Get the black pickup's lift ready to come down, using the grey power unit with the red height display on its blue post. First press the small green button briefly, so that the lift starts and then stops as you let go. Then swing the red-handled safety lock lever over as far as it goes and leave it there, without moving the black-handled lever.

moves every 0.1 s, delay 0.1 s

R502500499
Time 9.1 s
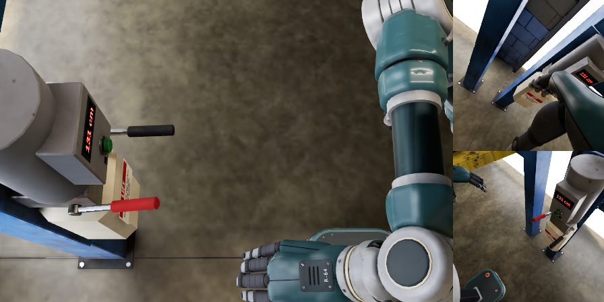C571 R523655254500600500400500500096t515488623i521606624m504606625r487607622l472604602e561617336

Rt507504501i500503499m500501500
Rt537526501i501509496m500509499r500504499
R501499498t558557487i503525486m500522495r499513495l497504497
Rt551582467i505530479m500539483r497528485l494509493
Rt511589453i505530475m500536479r496531480l490516486
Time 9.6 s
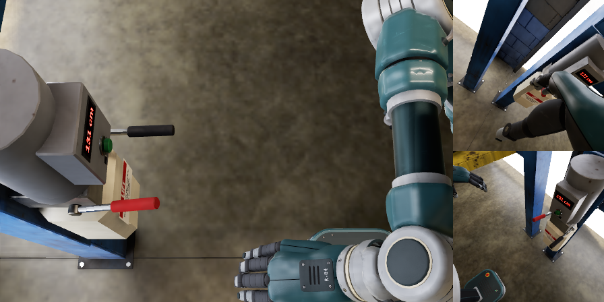C571 R523655254501600500400501500083t564524619i523621617m504622623r487615619l471605602e561617336

Rt486562463i503516485r496522484l491516485
Ri501505495m501509491r498509492l494508492
Rt487510496i501502498m501501499
Rt493498506i501492507m500470520r500487510l499499500
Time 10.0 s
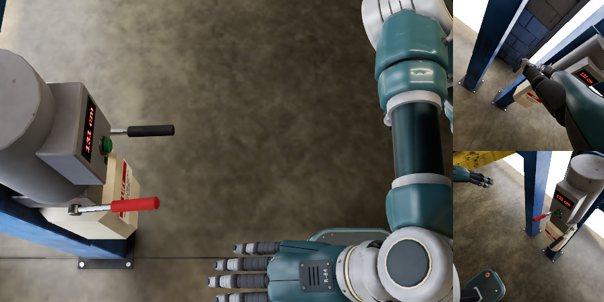C571 R523655254500600500400500500032t562600576i526640601m504652603r483642601l462618591e561617336

Rt490489513i502482514m500414517r503439520l502475513
Rt483483516i502473518m501393475r506402491l511434504
Rt477482512m501422444r507414450l516423471
Rt482490505i501488506r503457439l512449450
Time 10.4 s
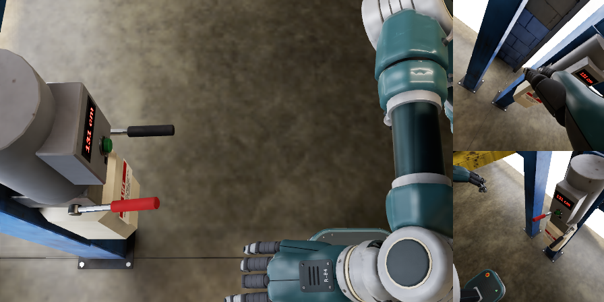C571 R523655254501600500400501500000t546588591i529619617m505551605r488559611l470569605e561617336

Rt491494502i500494503l507484461
Rt498497501m500500493l503500486
Rt500497501m500501494l501501495
R500502501500500501500t500498500
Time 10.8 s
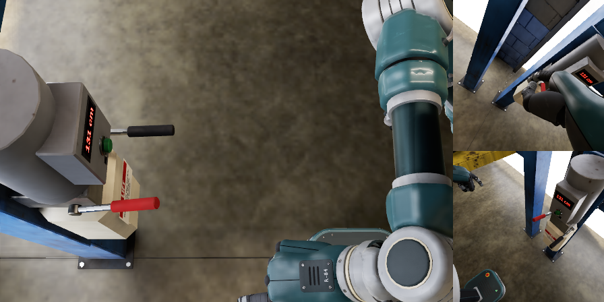C571 R523655254500600500400500500000t533580595i529610621m505539568r490538559l478536558e561617336

R498503504500499502500
R495505508499499504500
R492507512499498506500
R489510516499498508500
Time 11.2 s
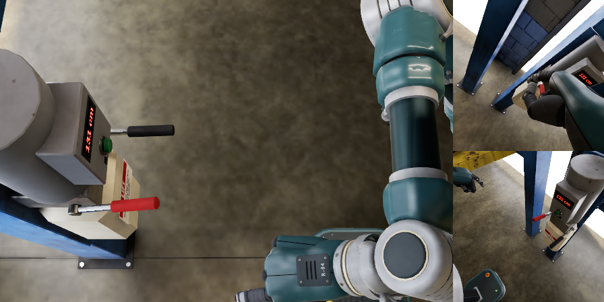C571 R521656257496600499400496499000t533578594i529610622m505540564r490538559l478537555e561619341

R487513519498497510500
R484516523498497513500
R481519529498496514500
R480520532497496515500
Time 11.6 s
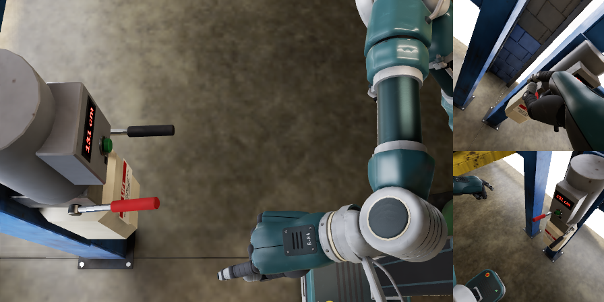C571 R514663266480598496402480494000t533578594i529610622m505540564r490538559l478537555e563626354

R479521533497496515500
R478522531498496515500
R478521528498496515500
R479520528497496515500e515534533
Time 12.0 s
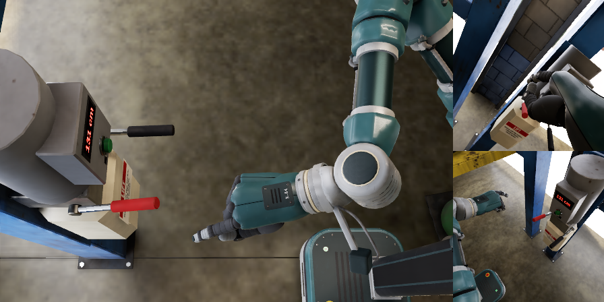C571 R503672281459591490410458490000t533578594i529610622m505540564r490538559l478537555e567640370

R479520530497496516500
R479520532497496516500
R479521531497496515500
R483517523498497512500e516535519
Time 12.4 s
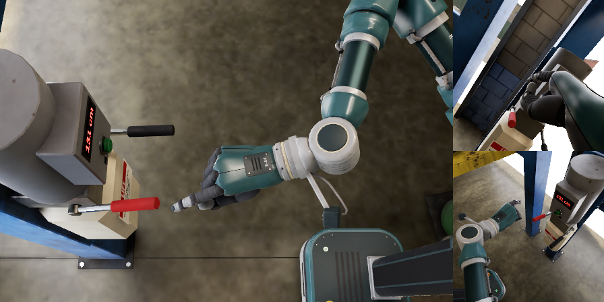C571 R492680294441579483422439487000t533578594i529610622m505540564r490538559l478537555e575656383

R491511511499498507500e509532511
R496505504500499504500e505531507
R497502500500498503500e502537505
R497502501499498503500e502545503
